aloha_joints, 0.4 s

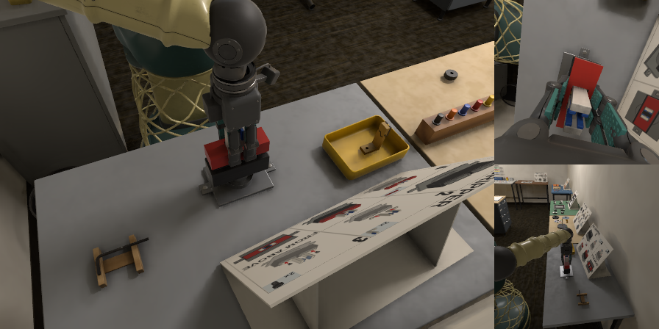R joints 129 23 61 102 -57 -74 -30, 688 12 111, 0 0 -100, 100 10 0, 37. Torso joints 464. Camera 1069 -88 601, -55 17 -81, 30 96 0
[2.250, 0.409, 1.069, 1.789, -0.990, -1.288, -0.531, 0.33, 0.464]

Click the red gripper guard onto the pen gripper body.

[2.247, 0.409, 1.062, 1.796, -0.996, -1.277, -0.528, 0.00, 0.464]
